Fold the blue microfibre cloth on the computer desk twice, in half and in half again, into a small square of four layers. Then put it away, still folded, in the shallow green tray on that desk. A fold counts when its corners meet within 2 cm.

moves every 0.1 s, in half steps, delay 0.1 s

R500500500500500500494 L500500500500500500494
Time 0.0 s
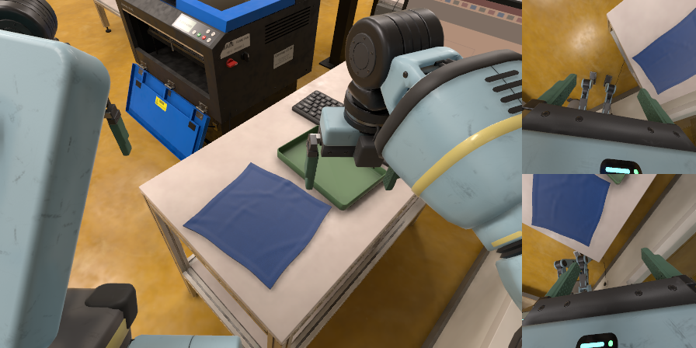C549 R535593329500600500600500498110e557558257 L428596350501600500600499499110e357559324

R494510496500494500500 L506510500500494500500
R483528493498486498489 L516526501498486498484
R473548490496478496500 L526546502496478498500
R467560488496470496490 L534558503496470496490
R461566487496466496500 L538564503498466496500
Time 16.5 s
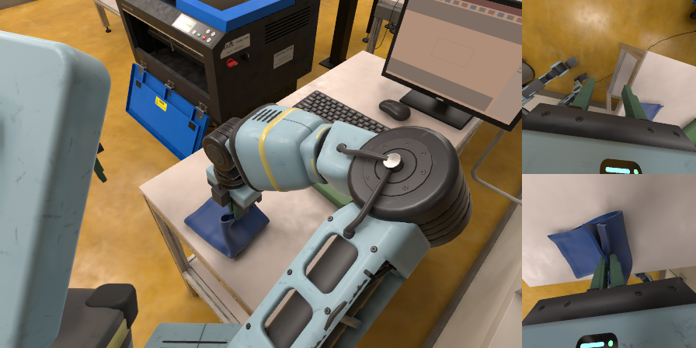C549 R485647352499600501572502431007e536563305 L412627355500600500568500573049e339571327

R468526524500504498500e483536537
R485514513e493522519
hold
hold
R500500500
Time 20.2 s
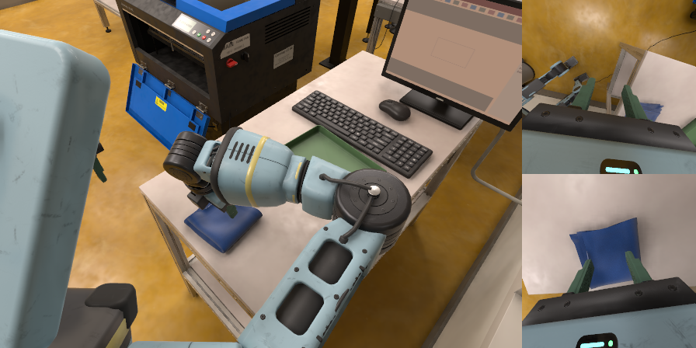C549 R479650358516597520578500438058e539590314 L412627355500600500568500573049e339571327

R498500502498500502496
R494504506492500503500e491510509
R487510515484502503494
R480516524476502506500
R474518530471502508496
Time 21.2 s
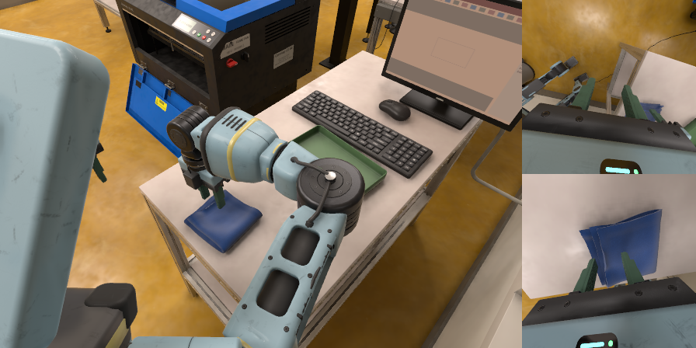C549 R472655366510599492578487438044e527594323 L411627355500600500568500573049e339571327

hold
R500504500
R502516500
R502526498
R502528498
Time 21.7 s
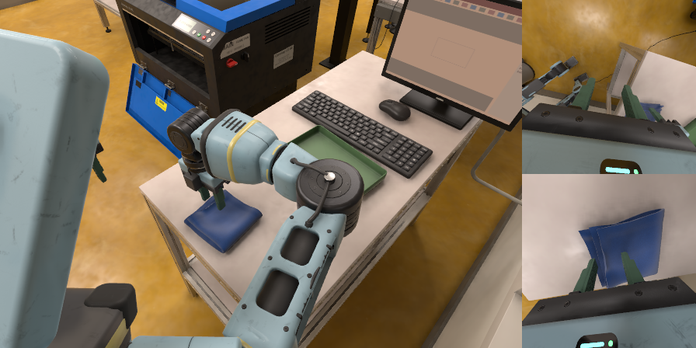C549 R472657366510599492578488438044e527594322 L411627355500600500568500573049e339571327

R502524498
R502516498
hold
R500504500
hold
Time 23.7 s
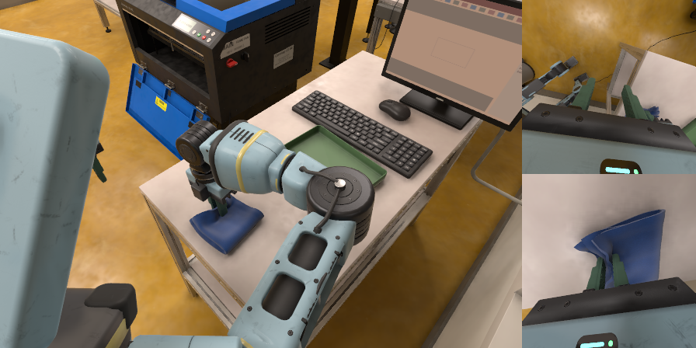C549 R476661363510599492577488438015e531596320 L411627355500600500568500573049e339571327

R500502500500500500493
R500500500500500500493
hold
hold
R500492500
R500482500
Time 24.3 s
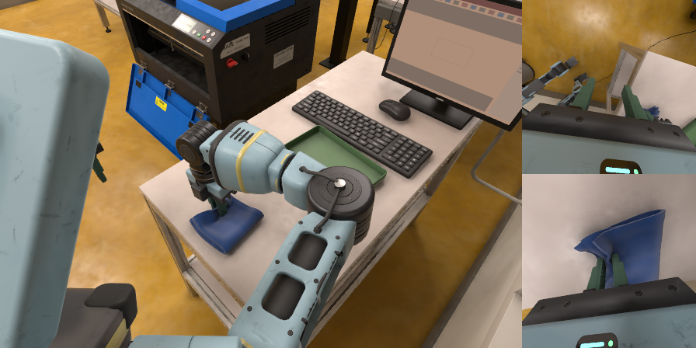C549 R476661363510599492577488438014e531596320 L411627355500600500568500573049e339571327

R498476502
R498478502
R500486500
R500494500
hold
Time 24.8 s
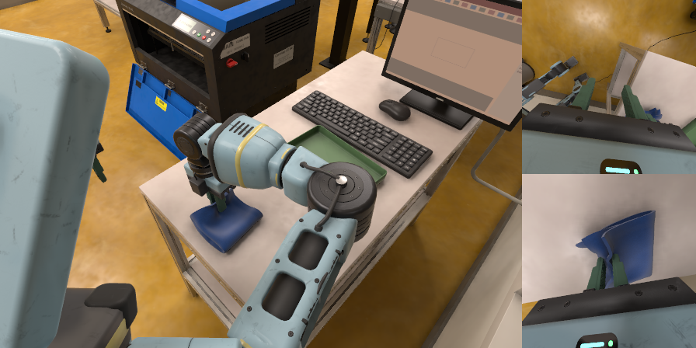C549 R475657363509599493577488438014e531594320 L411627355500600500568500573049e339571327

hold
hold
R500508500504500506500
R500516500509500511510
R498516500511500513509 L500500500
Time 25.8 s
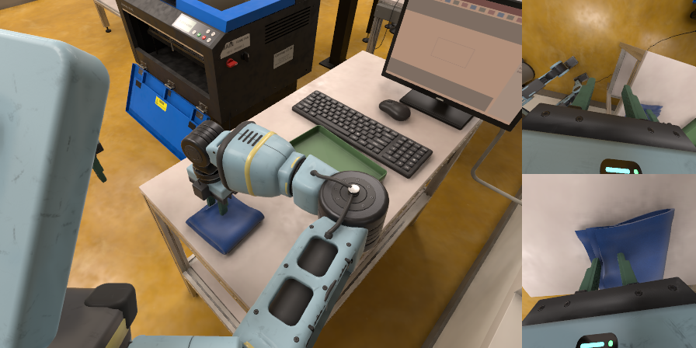C549 R474659364500600500578500437031e535596317 L411627355500600500568500573049e339571327

hold
hold
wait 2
R502500498500500500483
R502500498500500500469
R502500498
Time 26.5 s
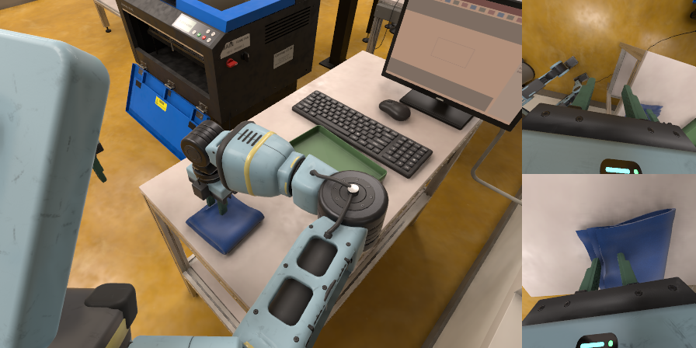C549 R474660364500600500578500437023e535596317 L411627355500600500568500573049e339571327

hold
R502502500
hold
hold
R500500500
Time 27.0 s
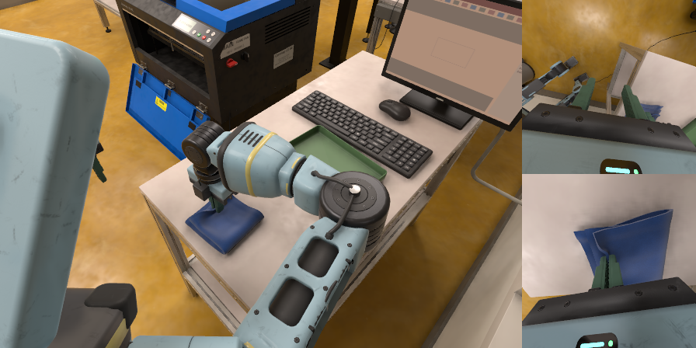C549 R474660364500600500578500437003e535596317 L411627355500600500568500573049e339571327

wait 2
R500492500e498504502
R498484502
R494478504500496500500
R488476507500494500500
R483486509500492500500
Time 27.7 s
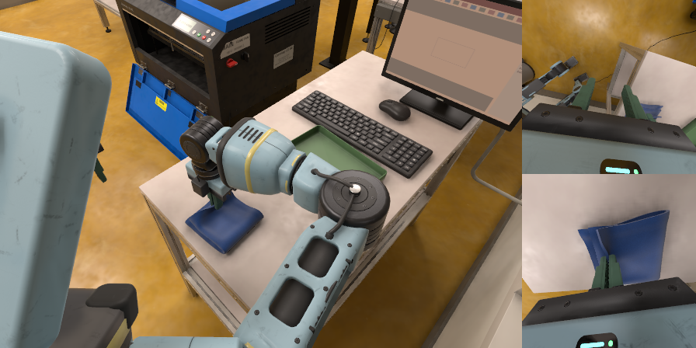C549 R473655365500600500579500439003e534594318 L411627355500600500568500573049e339571327

R481498511500490500500
R485506511500490500500
R488510507
R494508502500496500500
hold
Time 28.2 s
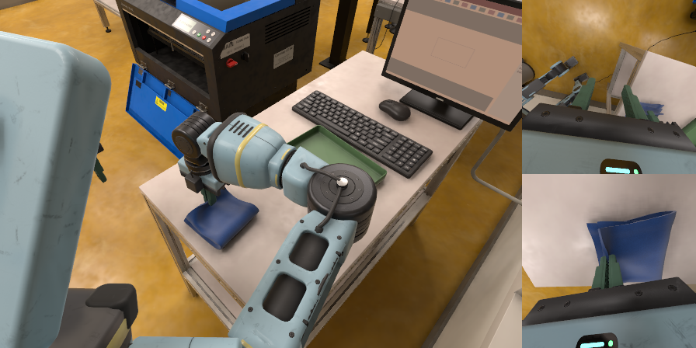C549 R470656367500600500583500444003e531595320 L411627355500600500568500573049e339571327

hold
R500504500
R500508500500500500525
R500508500
hold
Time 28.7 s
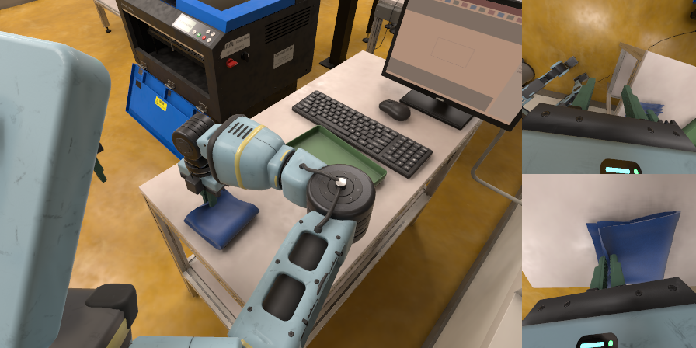C549 R470658367500600500583500445014e531595320 L411627355500600500568500573049e339571327

hold
R500500500498502500516
R504498502496506494500
R510496503493508488500
R514496505491510487500
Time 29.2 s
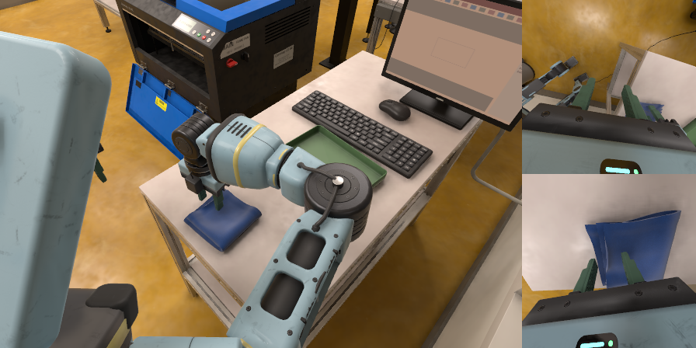C549 R471657367504600497581495442044e529594322 L411627355500600500568500573049e339571327

R514500503491512489500
R508500501493508492500
hold
hold
hold
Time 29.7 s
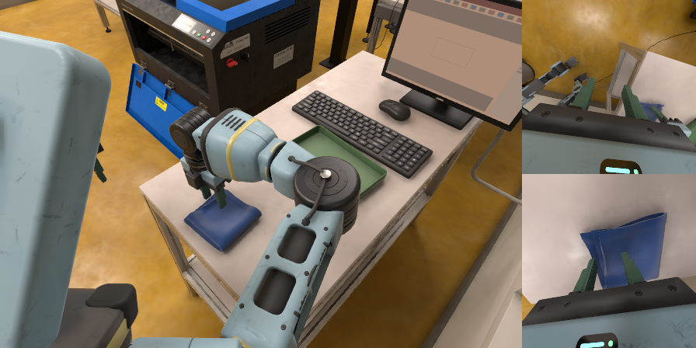C549 R473657368510599492577487438044e526594323 L411627355500600500568500573049e339571327

R500510500
R502518498e506516498
R502520498
R502516500
R500510500500500498500
hold
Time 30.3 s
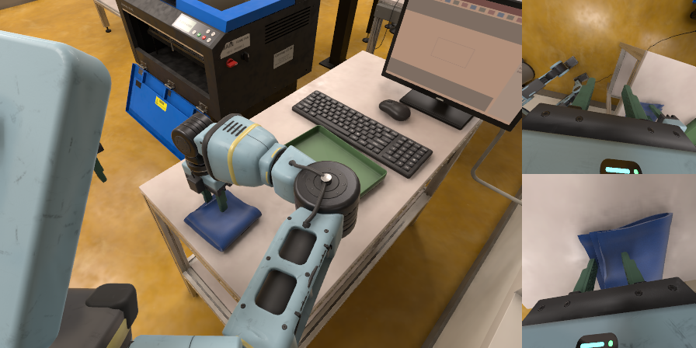C549 R473661367510599492577487438044e526596323 L411627355500600500568500573049e339571327

R502500498498500498500
R506500496498500498490
R506500496504500506490
R506498496511500513490
R508496495511500515500
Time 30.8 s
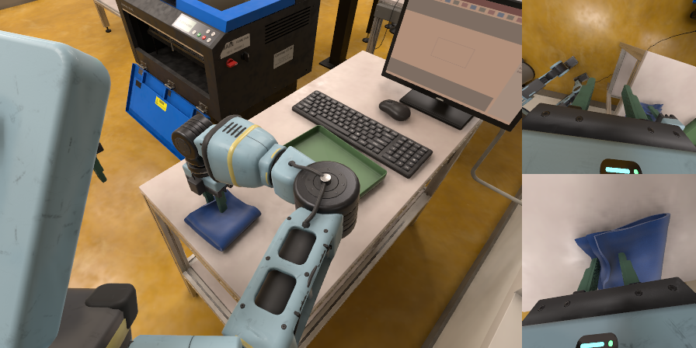C549 R474661367510599492577488438034e527596322 L411627355500600500568500573049e339571327

R506494496511500513490
R506496494507500510490
R508498493502500504490
R508500493500500500490
R506498496500500500494
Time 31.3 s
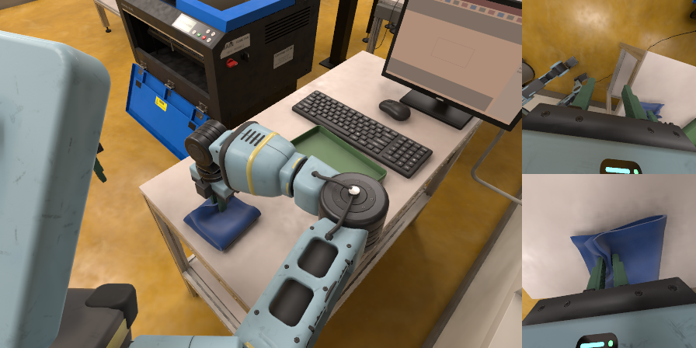C549 R476660365500600500578500437011e535596317 L411627355500600500568500573049e339571327

R504498498500500500494
R502500500
hold
hold
R498490500
R498480502
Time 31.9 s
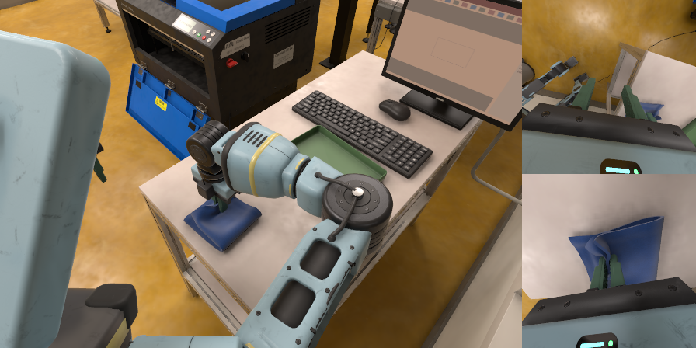C549 R476660365500600500578500437007e536596317 L411627355500600500568500573049e339571327

R494468504500498500500
R492466505
R486472507500494500500
R483486511500492500500e485500511
R483506511500492500500e483510513
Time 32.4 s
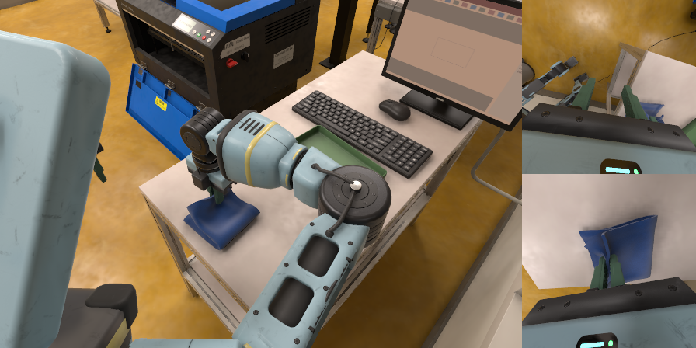C549 R473652367500600500580500441007e533593318 L411627355500600500568500573049e339571327

R487524509500494500500e487516511
R492526505500496500500
R496524502
R498512502
hold
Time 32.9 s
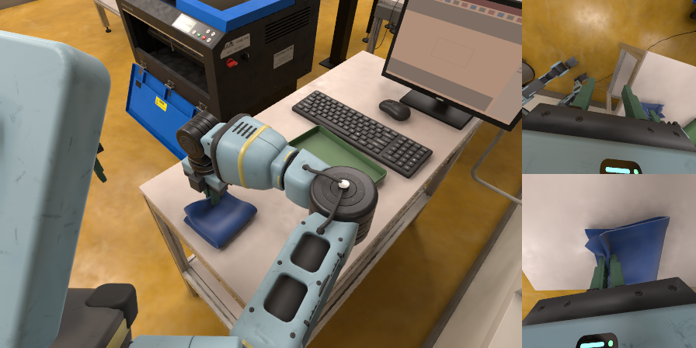C549 R471658368500600500582500443007e531596320 L411627355500600500568500573049e339571327

hold
R500508498500496500500
R500512500500494500523
R496510502
R492504507500498500527
R485498511
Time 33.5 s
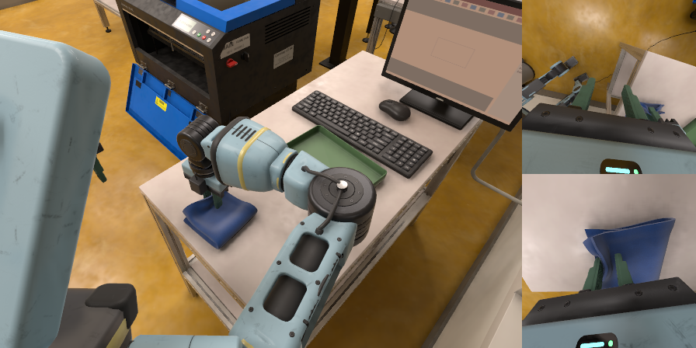C549 R471659368500600500584500445036e530597321 L411627355500600500568500573049e339571327

R479496514
R479492516
R483490511500500500504
R496478500504502498500
R511468487508504495505
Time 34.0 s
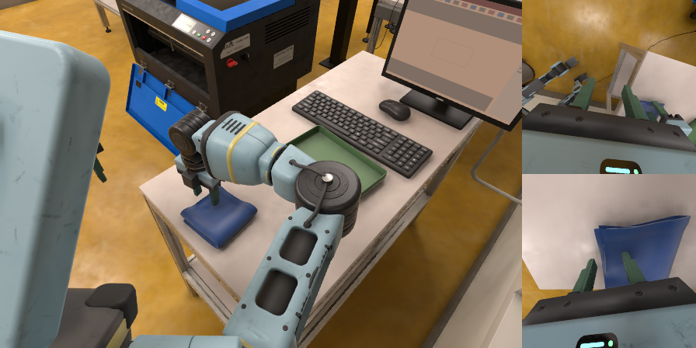C549 R466658371500600500584500445046e526595323 L411627355500600500568500573049e339571327

R526466476511506491500
R534474467513506489504e538484473
R541484459517508487500e544492469
R545492455519510487500
R541496461517508487500
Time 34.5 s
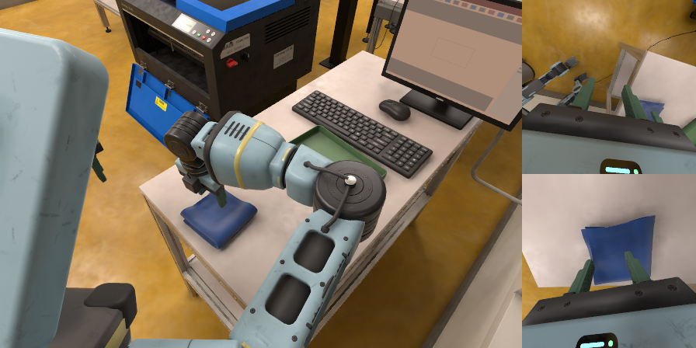C549 R474651363510599513580500440055e536591316 L411627355500600500568500573049e339571327

R530494472513506489500
R515498485
R506500496502500498503
R502500500500500500500
R500500500
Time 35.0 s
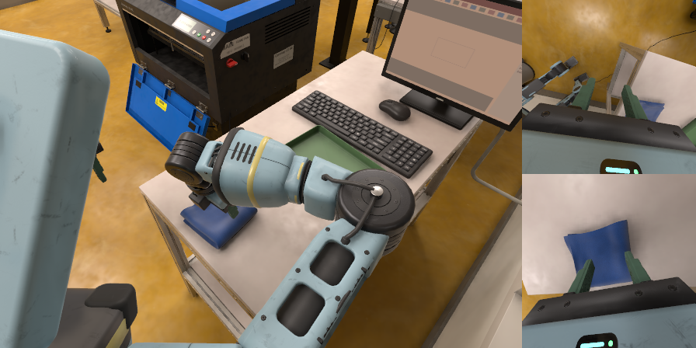C549 R480650358516596521578500438059e540589313 L411627355500600500568500573049e339571327

hold
hold
R500512502
R500532504
R498546504
R498550504
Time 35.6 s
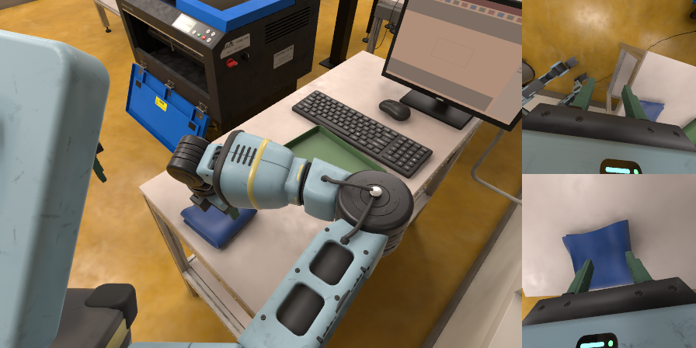C549 R480654358516597520578500437058e539591314 L411627355500600500568500573049e339571327

R498540504
R500522502
hold
hold
R500502500500500500490
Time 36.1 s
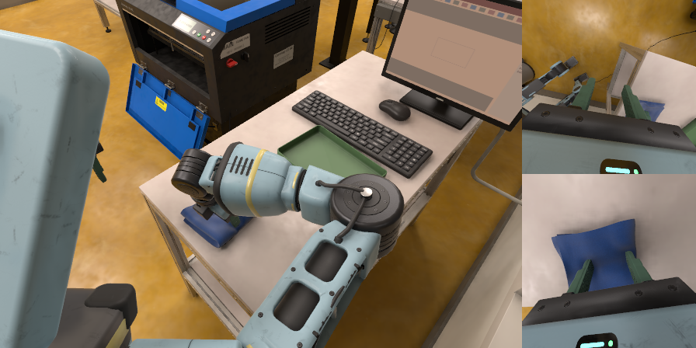C549 R480661359516597521578500437058e539593314 L411627355500600500568500573049e339571327

R500504500498500500490
R500506498498500500490
R500506498500500500490
hold
hold
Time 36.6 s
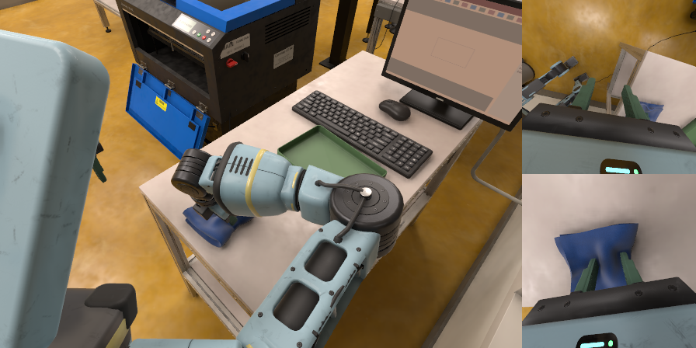C549 R479661359516597521578501437039e539594314 L411627355500600500568500573049e339571327

hold
R502506500
R502506498498500500490
R500506498498500500490
R500506498500500500490
hold
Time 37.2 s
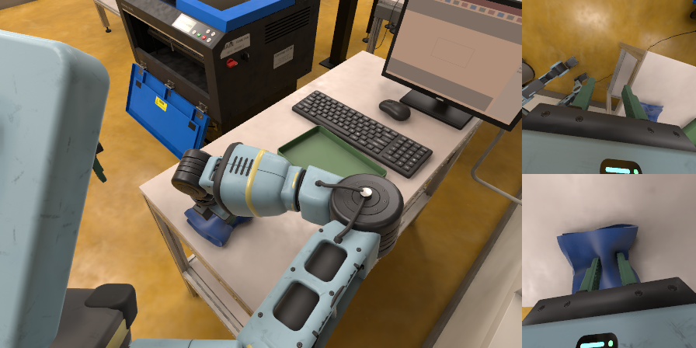C549 R479661359516597521578501437024e539594314 L411627355500600500568500573049e339571327

R500506498498500500494
hold
R500506498498500498490
R500506498500500498490
R500506498500500500491
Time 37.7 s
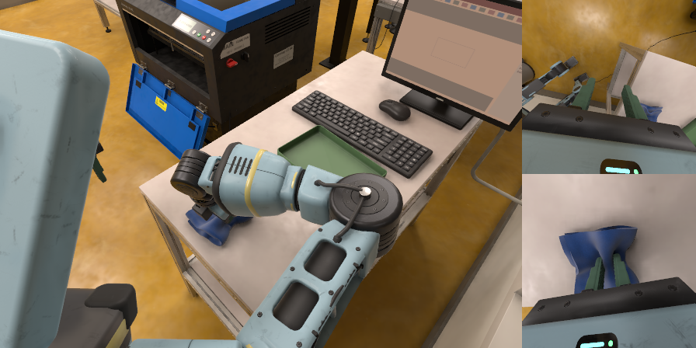C549 R479661359517596521578500437018e538593315 L411627355500600500568500573049e339571327

R500506498498500500491
R502506498498500500492
R502506498498500500492
R502506498500500500492
hold
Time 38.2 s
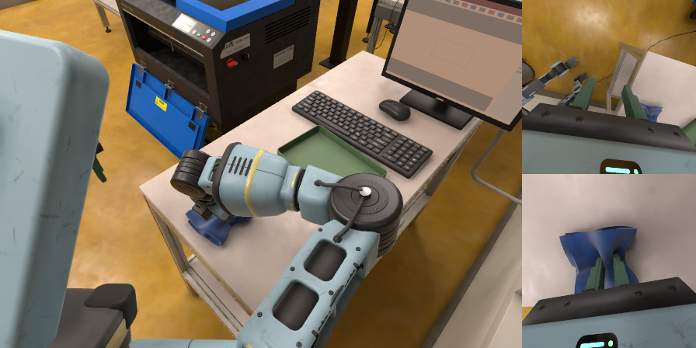C549 R479661359516596521578501437016e538593314 L411627355500600500568500573049e339571327

hold
R502484498
R504458500
R504432502
R506418506e505468490
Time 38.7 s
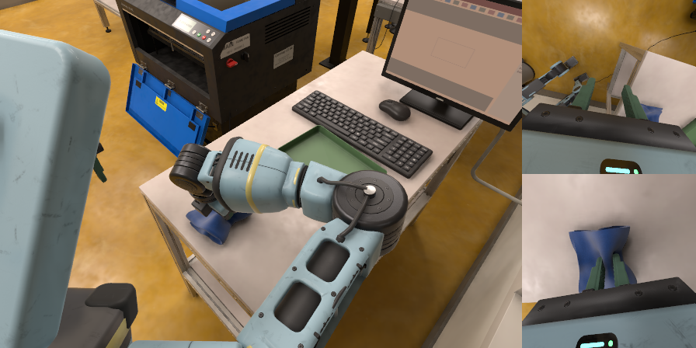C549 R480655359516597521578500437016e539591314 L411627355500600500568500573049e339571327

R521424512
R538440523500502502500
R555460538504506506500
R568476549506506506500
R580488556506508506500e532512470
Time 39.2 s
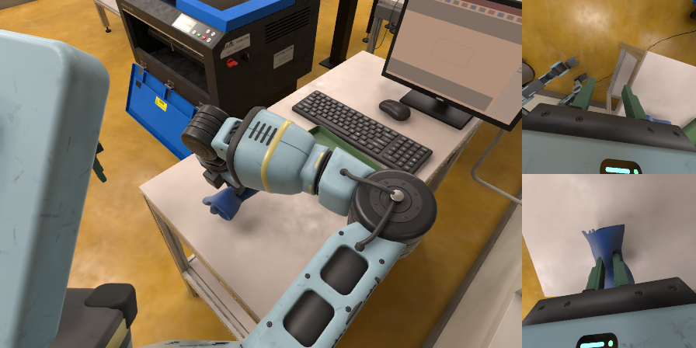C549 R491639367514596522576504435016e544585307 L411627355500600500568500573049e339571327

R589496562509508507500e528520474
R593500563509508507500
R593498563509508507500
R591500563509510507500
R591500565511510509500
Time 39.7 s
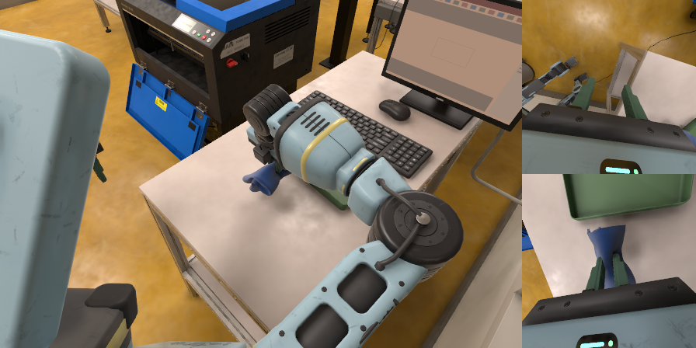C549 R516638384509596528570514430016e550588302 L411627355500600500568500573049e339571327

R591498565511510507500e502516502
R593498563509510507500
R591500563509508507500
R587498564511508507500
R574498555509508507500
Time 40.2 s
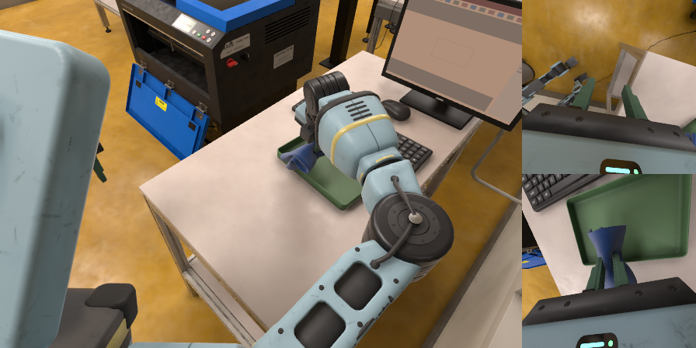C549 R540638401504594534563524426015e547591305 L411627355500600500568500573049e339571327

R553498540506506506500
R528500522
hold
hold
hold
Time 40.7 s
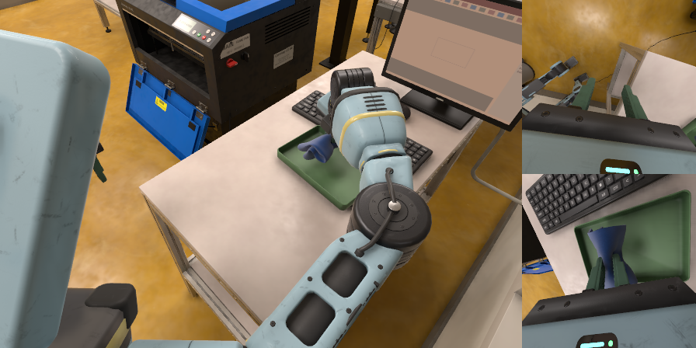C549 R548638406503593537561527426015e544592309 L411627355500600500568500573049e339571327

hold
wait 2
R500514500511502507500
R502532500519502515500
R506542496522500520500
R505542492521500518500
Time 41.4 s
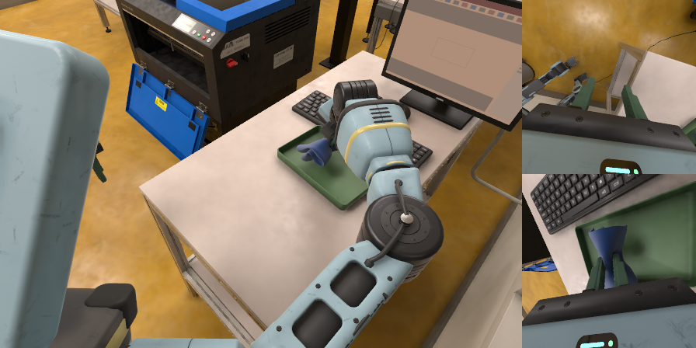C549 R548644406496589546558540429015e550596303 L411627355500600500568500573049e339571327

R511538485515500513500
R516534479e522502466
R516530479496500498500e509492485
R513524483487500489500e496492504
R506520494479500484500e478490530
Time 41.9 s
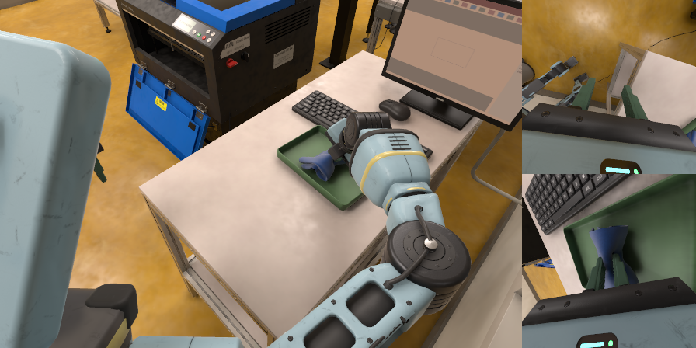C549 R551652401493587549556544430015e554598297 L411627355500600500568500573049e339571327

R500514502474500480500
R496514504472500478500
R498514502472500476500
R498512502472500476500
R498514504474500478500
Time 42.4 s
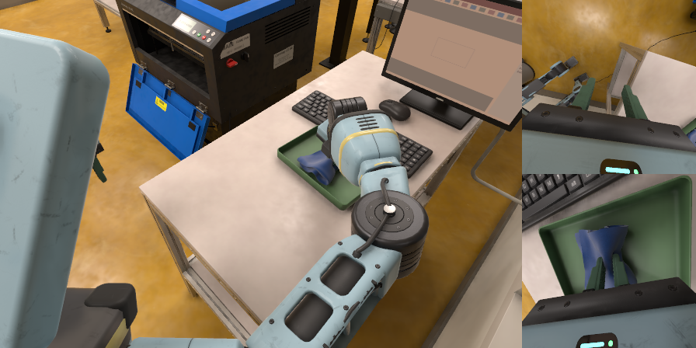C549 R551656402512596526563513423015e543595311 L411627355500600500568500573049e339571327

R496516502481500485500
R498518500489500491527
R504512496494500494500
R507506491498500498540
R511500487500500500527
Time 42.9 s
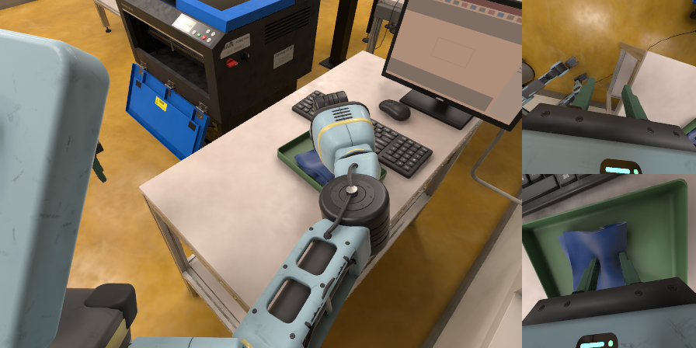C549 R551659402520597516563500422044e536596316 L411627355500600500568500573049e339571327

R513496485
R511480487
R505464490
R491448481
R478440468
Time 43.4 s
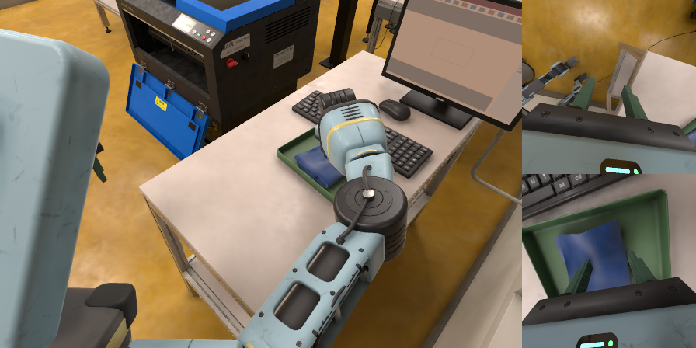C549 R553652397520597516563500422064e542592311 L411627355500600500568500573049e339571327

R467440456
R460446449
R456456441
R451462433
R449468430e531492456
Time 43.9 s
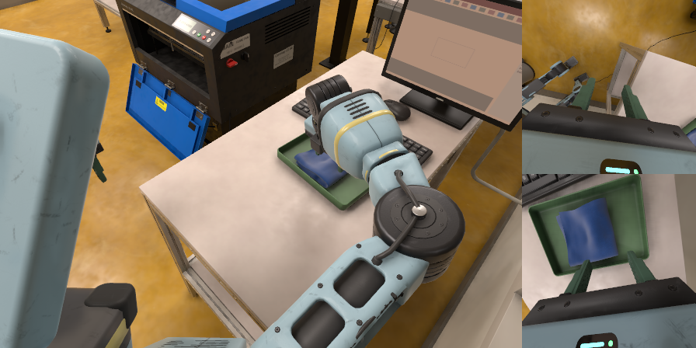C549 R542639383520597517563501422064e551584299 L411627355500600500568500573049e339571327

R449470432498500500500e525494460
R458476443e520496466
R469482456
R482492477
R493498492
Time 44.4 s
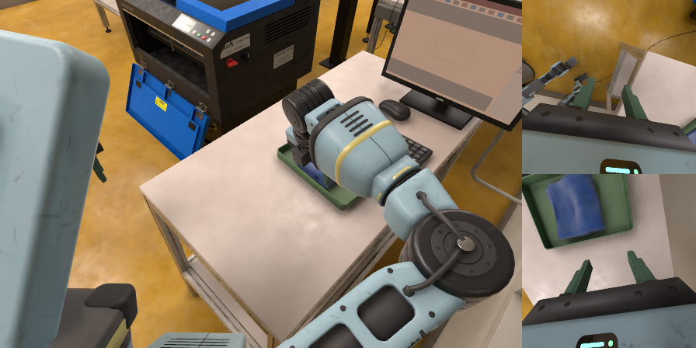C549 R532633370520597517563500422064e556583292 L411627355500600500568500573049e339571327

hold
hold
R514506523500500496500
R528514548499500490500
R541522569499498486500
R548526581499498486500
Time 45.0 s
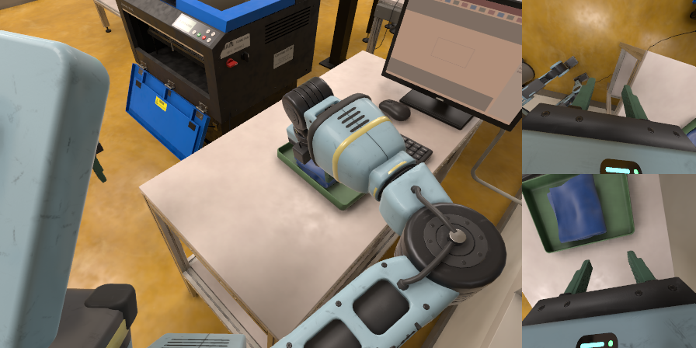C549 R536635376524596516563497422064e551582298 L411627355500600500568500573049e339571327

R552532584499498484500
R552538584499500484500
R550544583499500484500
R548546579501498484503
R539540567501498486500
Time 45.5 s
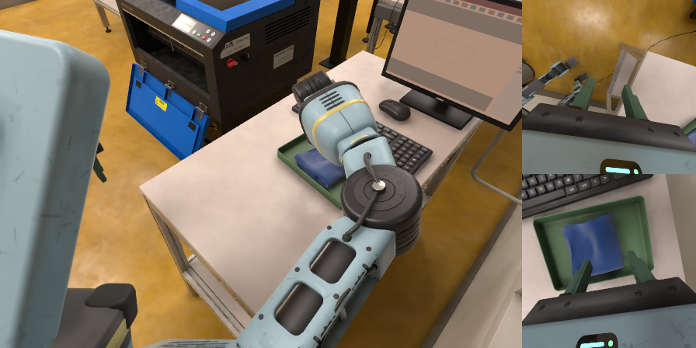C549 R549643396536592514562487423064e539586312 L411627355500600500568500573049e339571327

R530530550501498490500
R516516527
R505506510
hold
R500500502500500498500
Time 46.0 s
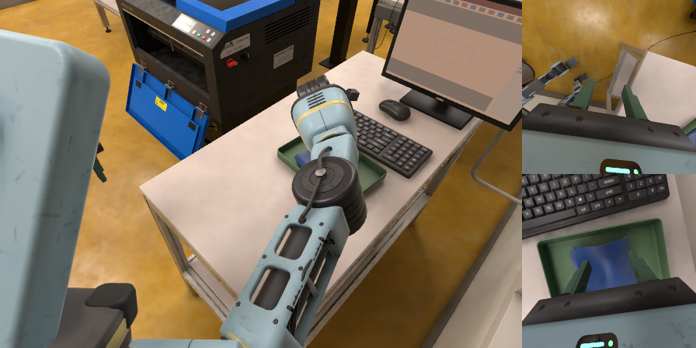C549 R555650407542590515562483424067e527593322 L411627355500600500568500573049e339571327

hold
hold
hold
R500508498
R500522500
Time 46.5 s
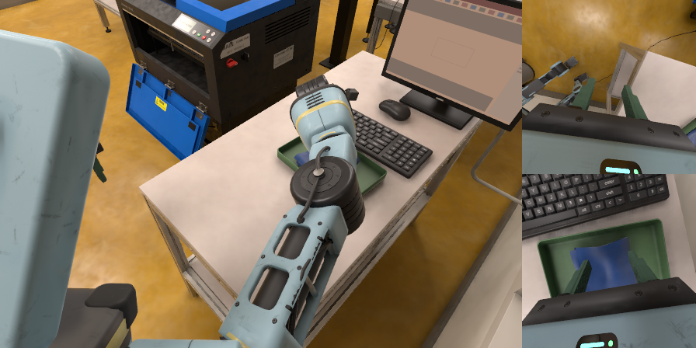C549 R555650407543589514562482424067e527593322 L411627355500600500568500573049e339571327

R500532500
R500530500
R500522500
hold
R500504500
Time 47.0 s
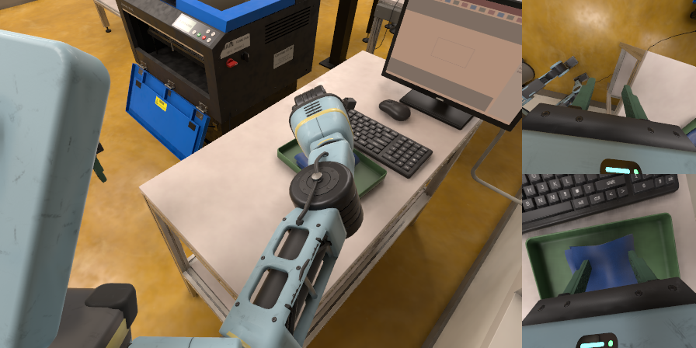C549 R555657407543589514562482424067e527596323 L411627355500600500568500573049e339571327

R500502500500500500497
R498502500500500502500
R498502502502500502500
R496502506504500504508
R495502508504500504500
